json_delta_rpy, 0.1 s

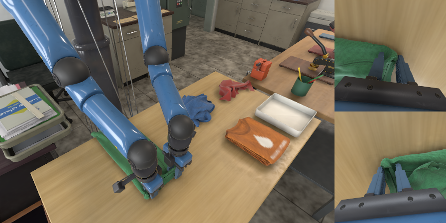R 601 -33 16, -4 7 -100, -98 -21 2, 26. L 578 75 16, 0 -7 -100, 98 21 -1, 30. Base. Camera 897 -140 650, -65 37 -66, 49 87 0

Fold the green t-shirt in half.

{"right": {"grip": 0.22}, "left": {"position": {"x": -1.0, "y": -0.6, "z": 0.7}, "rotation": {"roll": 0.4, "pitch": -0.1, "yaw": 0.0}, "grip": 0.21}}
